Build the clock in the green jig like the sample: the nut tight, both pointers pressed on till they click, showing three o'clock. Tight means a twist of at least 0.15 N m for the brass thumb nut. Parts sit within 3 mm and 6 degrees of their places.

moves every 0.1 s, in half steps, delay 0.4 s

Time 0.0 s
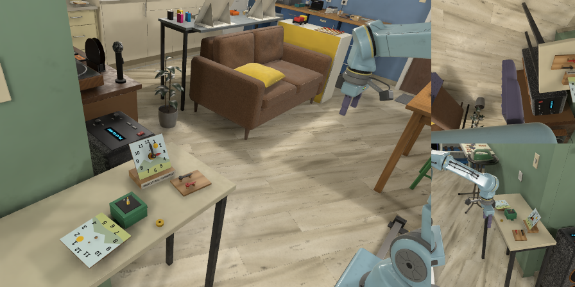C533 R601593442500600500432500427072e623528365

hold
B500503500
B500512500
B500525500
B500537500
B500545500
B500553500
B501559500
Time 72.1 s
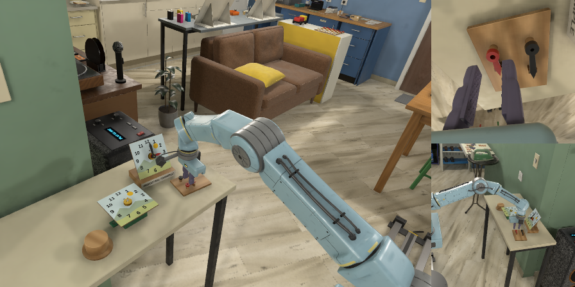C533 R492674452500600500439500579024e533591389

R501506497
hold
hold
R500500500501498502475
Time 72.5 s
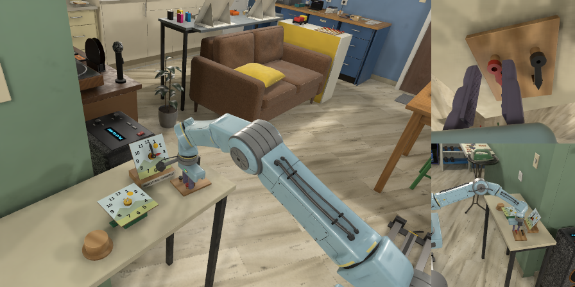C533 R493678451500600500439500579024e532592389

hold
R500500500500500500500
hold
hold
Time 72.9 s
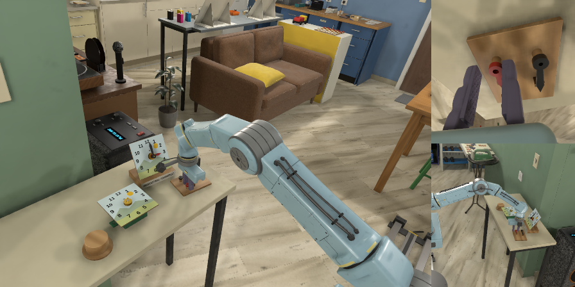C533 R493678451500600500439500579024e532592389

hold
hold
hold
R500492500
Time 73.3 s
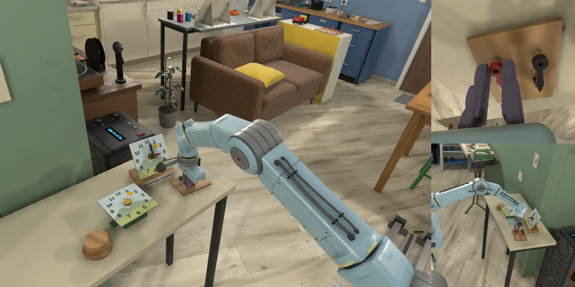C533 R493678451500600500438500579014e532592389

R497482497
R485472487
R468464477500498500500
R445462461500494500500
R428466447500492500500
R413468434500492500500
R408468427500490500500
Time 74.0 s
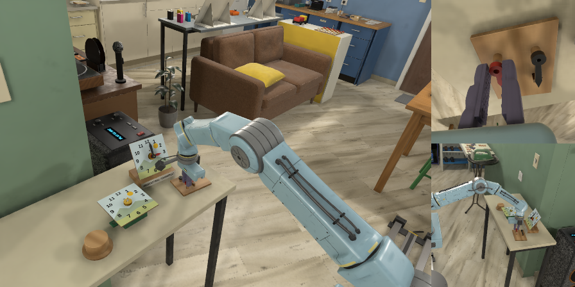C533 R490673449500600500438500579014e531589386

R407470424500490500500
R410474426500490500500
R416478435500492500500
R431482448500494500500
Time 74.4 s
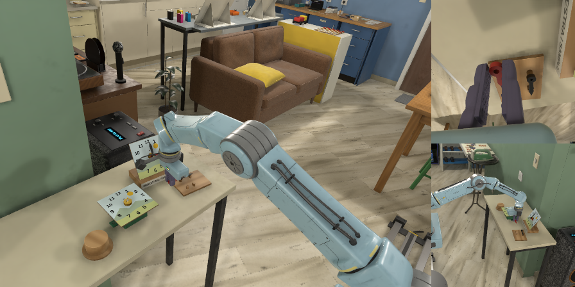C533 R476667439500600500434500575014e526589380

R453494464500494500500
R477504482
R490508493
R497508497
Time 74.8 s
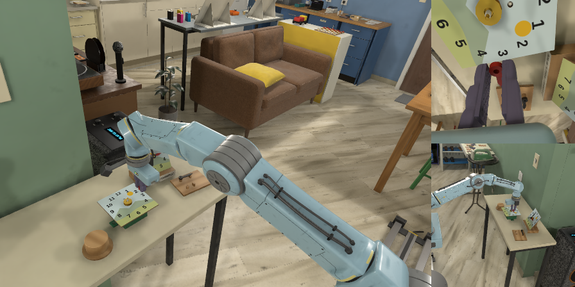C533 R454660421500600500429500570014e516597370

hold
hold
hold
R500504500
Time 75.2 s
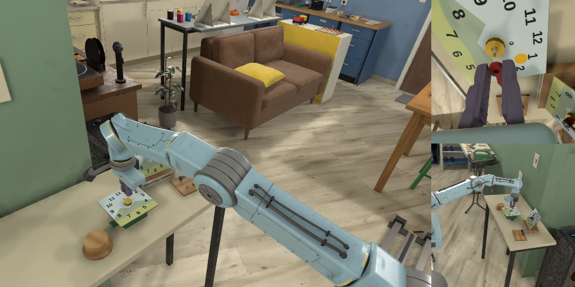C533 R450660418500600500427500569014e515600370

R501508497
R503514497
R504518498
R502520499
R500518500
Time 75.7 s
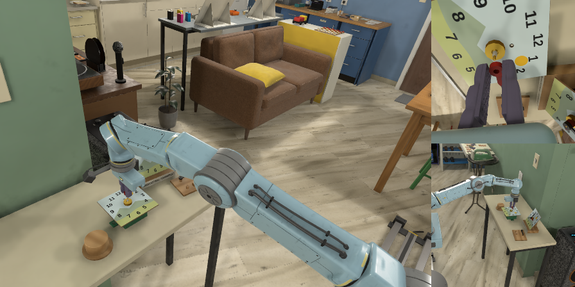C533 R449661417500600500427500569014e515600369

R502516499
R500514500
R500508500
R500506500
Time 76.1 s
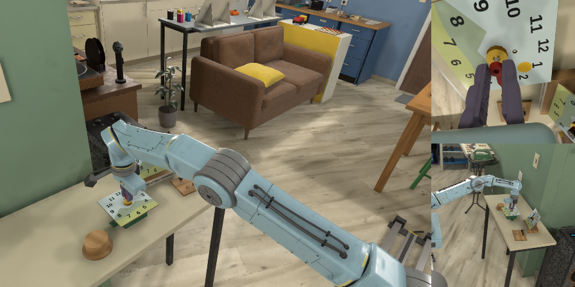C533 R450665417500600500427500569014e514600369

hold
hold
R500500500
R500498500
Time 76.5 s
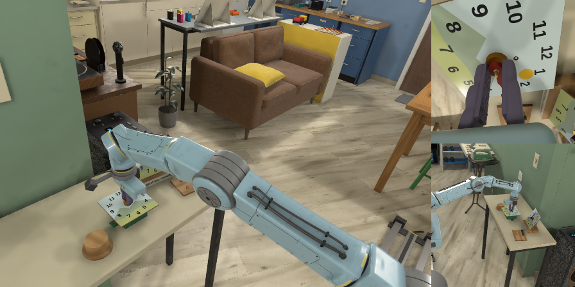C533 R450667417500600500427500568014e514600369

R500496500
R498494501
R498494501
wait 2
R500502500
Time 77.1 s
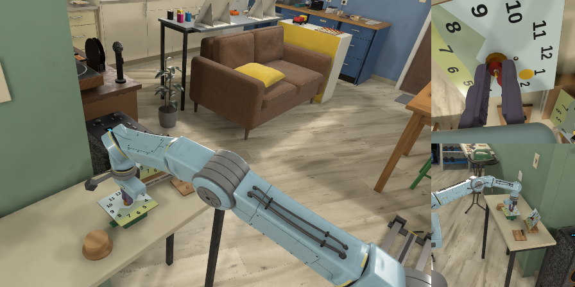C533 R450667417500600500427500569014e514601369

R500506500500500500515
R500504500500500500511
hold
hold
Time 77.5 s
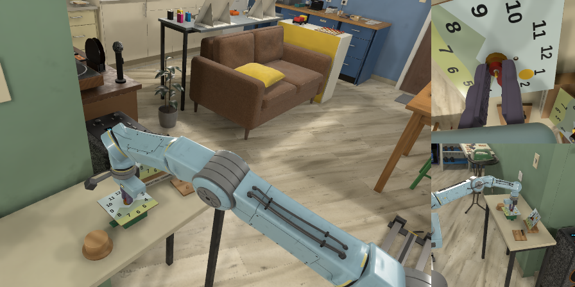C533 R450667417500600500427500569014e514601369

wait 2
R500498500
R501492502
R504486509
R512482521500502500500
R529486540500504500500
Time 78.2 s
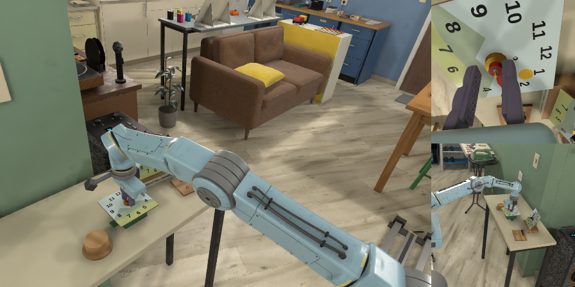C533 R450667417500600500427500569025e514601369

R546490558500506500500
R563502577500508500500
R575512589500508500500
R578514590500510500500
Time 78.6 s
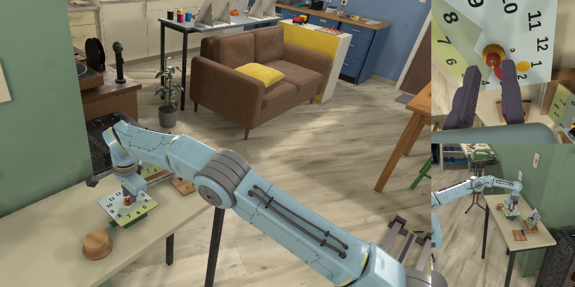C533 R452664420500600500428500569025e516599372

R578512590500510500500
R572514586500508500500
R565514581500508500500
R551516565500506500500
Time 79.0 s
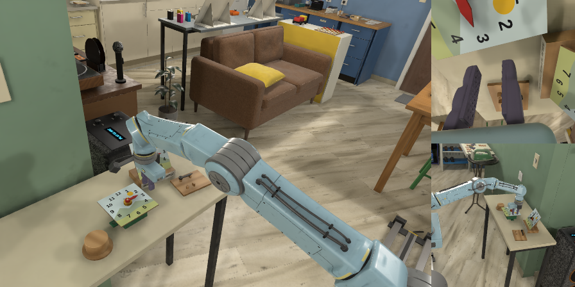C533 R466665437500600500432500573025e523598382

R536518545500504500500
R517514523
R507510510
hold
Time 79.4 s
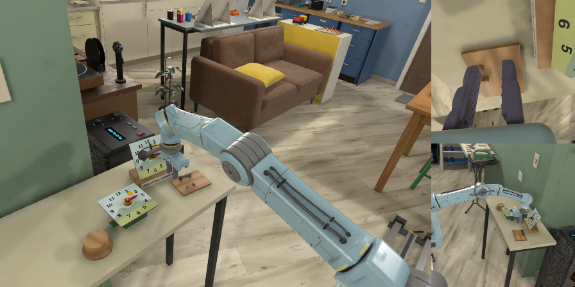C533 R482668456500600500437500578025e531604393

R500502500
hold
hold
R500506500
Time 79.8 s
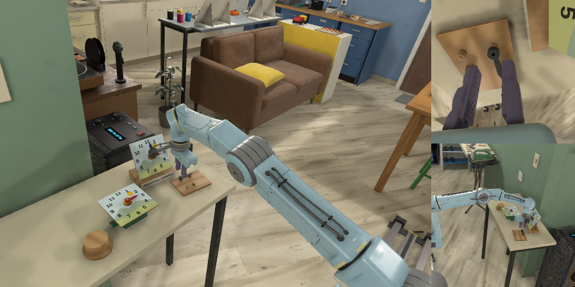C533 R485671460500600500438500578025e532607395

R501512497
R501522497
R501526497
R503526497
R502518495
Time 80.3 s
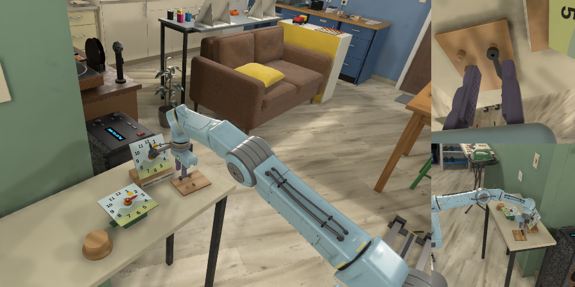C533 R485672461500600500438500578025e532607395

R503510497
R502506499
hold
R499500498500500500475
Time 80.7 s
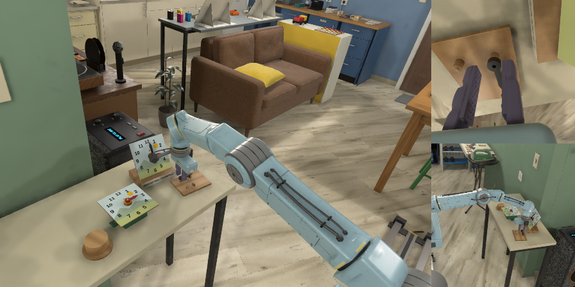C533 R486677460500600500438500578025e532608395

hold
R500500500
hold
hold
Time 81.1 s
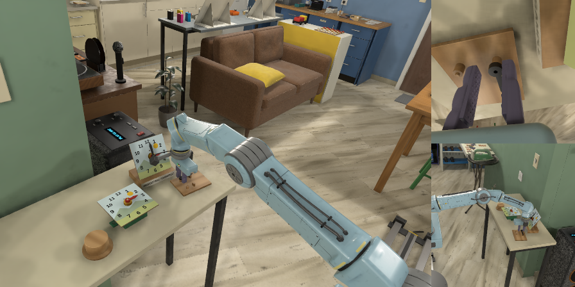C533 R486678459500600500438500578025e532607395

hold
hold
hold
R500494500
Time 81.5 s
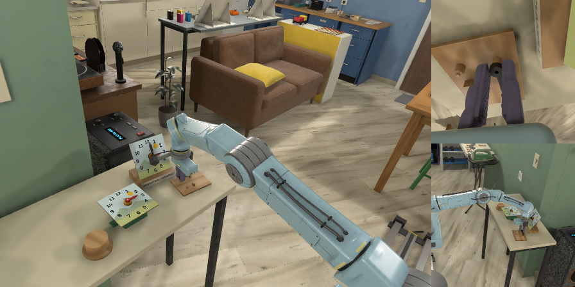C533 R486678459500600500438500578014e532607395

R499486498500498500500
R493476490500490500500
R484468479500478500500
R467464460500456500500
R455466443500436500500
R442468425500420500500
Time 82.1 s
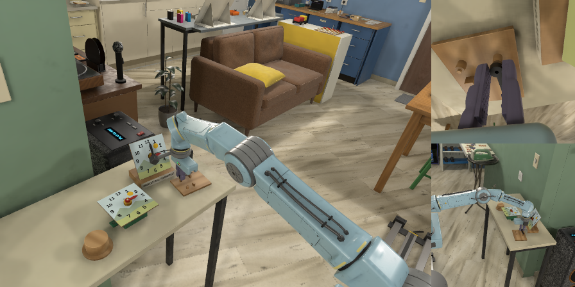C533 R486676459500600500437500577014e532606394

R438470416500412500500
R435472413500408500500
R434474416499406498500
R431474415499406498500
